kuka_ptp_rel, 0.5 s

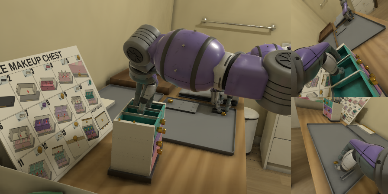R joints 98 79 -80 89 124 -55 -41, 476 -349 30, -20 24 -95, 77 64 0, 11, tips 15 28 125, 15 65 125, 6 43 74, -10 41 66. L joints 119 16 -69 31 104 -80 -75, 692 104 137, 12 1 -99, -7 100 0, 24, tips 15 -27 124, 21 -66 125, 4 -66 125, -13 -67 122. Torso joints 333. Base. Camera 499 814 426, 24 -92 -32, -95 -28 9

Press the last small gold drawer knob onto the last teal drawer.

R: PTP_REL {A1 -0.29, A2 0.41, A3 0.03, A4 0.52, A5 0.05, A6 0.28, A7 -0.10}
R: GRIP(1.4)
R: SET_thumb({thumb_x -0.3, thumb_y 7.4, thumb_z -0.3})
R: SET_index({index_x -0.1, index_y -5.0, index_z -0.4})
